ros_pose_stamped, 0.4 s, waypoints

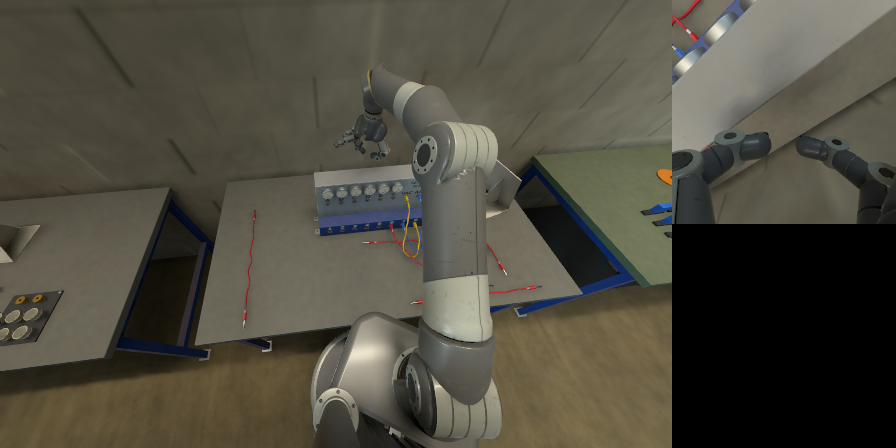R 712 357 1111, 14 3 -99, 17 98 5, 23, tips 0 -24 158, 30 125 157, 0 22 160, -30 125 157. Base. Head 24 56. Camera 5 185 1698, 51 22 -83, 40 -92 0
pose: {position: {x: 0.7121, y: 0.3572, z: 1.1112}, orientation: {x: 0.086, y: 0.994, z: 0.020, w: 0.070}}
gripper: {position: 0.0228}
thumb: {thumb_x: 0.0000, thumb_y: -0.0244, thumb_z: 0.1578}
index: {index_x: 0.0303, index_y: 0.1251, index_z: 0.1565}
middle: {middle_x: 0.0000, middle_y: 0.0217, middle_z: 0.1598}
ring: {ring_x: -0.0303, ring_y: 0.1246, ring_z: 0.1566}
base: {forward: 0.0000, left: 0.0000, turn_left: 0.000}
head: {pan: 0.412, tilt: 0.986}

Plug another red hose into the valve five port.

pose: {position: {x: 0.7123, y: 0.3567, z: 1.1113}, orientation: {x: 0.087, y: 0.994, z: 0.020, w: 0.070}}
gripper: {position: 0.0229}
thumb: {thumb_x: 0.0000, thumb_y: -0.0243, thumb_z: 0.1577}
index: {index_x: 0.0303, index_y: 0.1248, index_z: 0.1560}
middle: {middle_x: 0.0000, middle_y: 0.0217, middle_z: 0.1597}
base: {forward: 0.0000, left: 0.0000, turn_left: 0.017}
